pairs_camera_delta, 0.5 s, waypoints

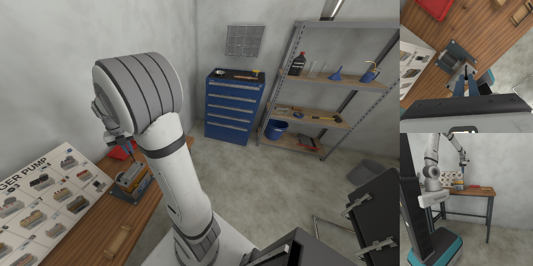R -326 83 616, 3 77 64, 90 -30 32, 9. Base. Head -51 40. Camera 1496, 0 -76 -64

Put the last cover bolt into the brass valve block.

position x=+1 y=+7 z=+6 rotation rx=+0.1 ry=-0.1 rz=+0.1 grip=-9 | base forward=+0 left=+0 turn_left=+0.0
